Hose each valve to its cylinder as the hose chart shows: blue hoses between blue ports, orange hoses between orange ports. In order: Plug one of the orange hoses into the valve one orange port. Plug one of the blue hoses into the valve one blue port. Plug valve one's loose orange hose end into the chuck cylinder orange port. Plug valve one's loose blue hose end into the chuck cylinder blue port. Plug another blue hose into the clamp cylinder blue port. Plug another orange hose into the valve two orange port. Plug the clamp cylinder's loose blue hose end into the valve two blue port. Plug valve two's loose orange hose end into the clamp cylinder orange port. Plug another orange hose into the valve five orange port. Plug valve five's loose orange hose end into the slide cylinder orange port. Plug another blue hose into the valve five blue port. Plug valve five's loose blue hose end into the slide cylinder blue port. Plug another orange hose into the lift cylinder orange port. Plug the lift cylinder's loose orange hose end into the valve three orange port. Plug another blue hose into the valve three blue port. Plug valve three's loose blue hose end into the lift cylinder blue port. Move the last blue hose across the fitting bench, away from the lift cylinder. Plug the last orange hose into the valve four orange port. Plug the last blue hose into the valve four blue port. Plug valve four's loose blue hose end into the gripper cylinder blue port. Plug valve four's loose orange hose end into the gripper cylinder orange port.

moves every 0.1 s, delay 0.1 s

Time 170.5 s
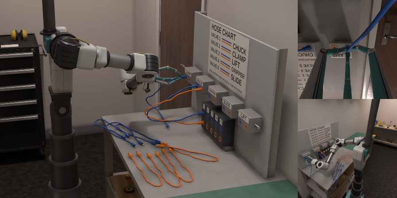C520 R544700889595512528481451585006t500494700i512505699m493506700e501655789

Rt500507498i511506502m511493495
Rt500503497i508505501m511488494
Rt500500497m510485494
R497499501
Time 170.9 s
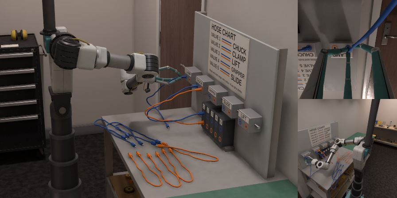C520 R544700888595512528481451585013t500495699i523512700m495506699e501655789

Rt500499501m499499500
Rm498503502
Ri500501500
hold
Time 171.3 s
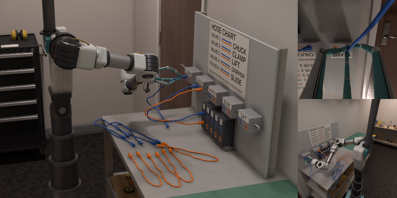C520 R544700888595512528481451585014t500492700i523512700m494502700e501655789

Rt500501500m501501500
Rm502502499
Rm503502499
Rm504502499
R498498500
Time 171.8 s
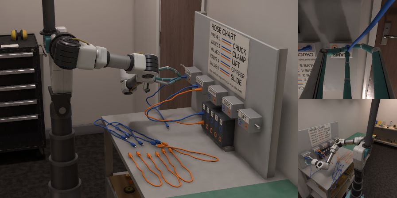C520 R544700888595512528481451585014t500493700i523513700m494504699e501655789

R498496499501500500500m504501499
R495490497m504500499
R493485495500500501500m501498500e506489494
R489480489499499504500m498498501e510485489
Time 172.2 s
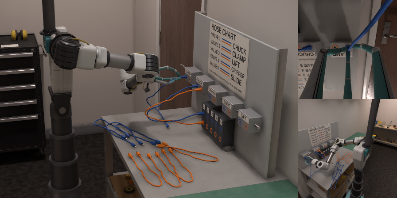C520 R543699888595512528481450585013t500493700i523513700m497505699e501655788

R486479483498498509500e515480479
R484483471497496516500i500501499e521479463
R484487461495495522500m499499500
R484493453492493526500
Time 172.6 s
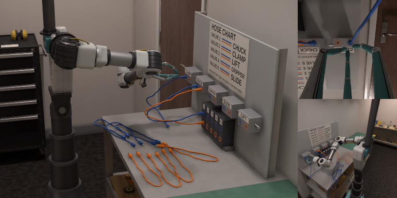C520 R539694883593522530484450585013t500493700i523513700m495504700e506649782

R484496449489491527500e522475431
R486500447487487526500e517473427
R487502447486483524500e512470422
R489504446485478521500e506469415
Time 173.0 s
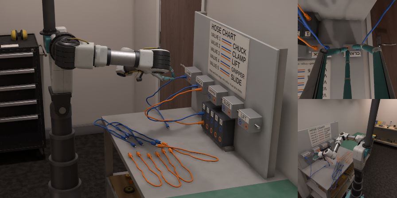C520 R533695866578552535489456589014t500493700i523514699m495504700e514641759

R490505446484473519500
R492506445484468516500
R494506446485464515500
R495507447486462513500
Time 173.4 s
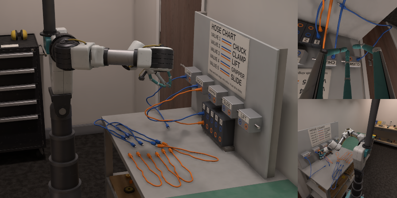C520 R529699847551575542471469590014t500493700i523514699m495504700e514630729

R497508448486460511500e478464441
R498510449487459508500e479465455
R500512450488459507500
R501516451489461506500
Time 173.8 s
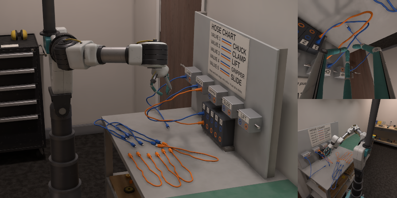C520 R526703829520587545436477573014t500493700i523514699m495504700e507619707

R501517452490462505500
R501522453491463504500
R501525455492465504500
R501530458493468504500
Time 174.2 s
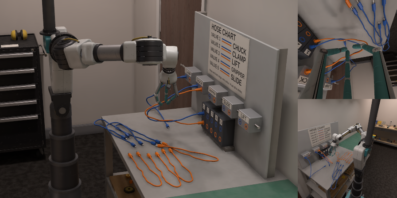C520 R525709811495592538411479541014t500493700i523514699m495504700e503615700

R502533460493470503500
R503535461493473502500e503515502
R503536462493476502500e503513503
R504535463494480501500e502511502
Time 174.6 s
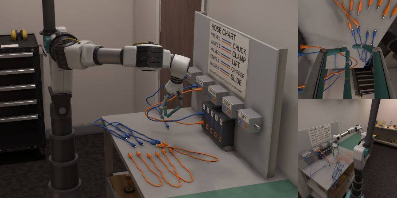C520 R525721796479594526403476508014t500493700i523514699m495504700e503621699

R503535465494483500500
R503533471495486499500
R501531478496489498500
R500524488497493499500
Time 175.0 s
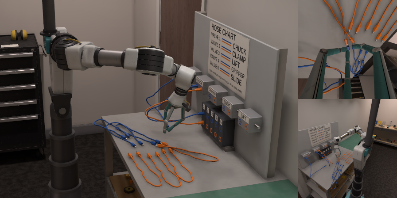C520 R526733782474595514404475488014t500493700i523514699m495504700e504625700

R500517495498496499500
R499508499498498499500
R499503500
hold
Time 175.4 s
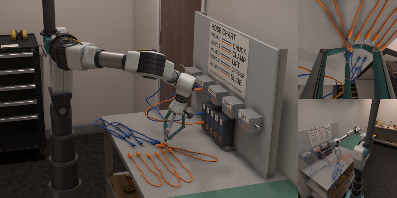C520 R527740779473596510405475482014t500493700i523514699m495504700e505628701

hold
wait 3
R498503501
R497508502501499500500
R496515503
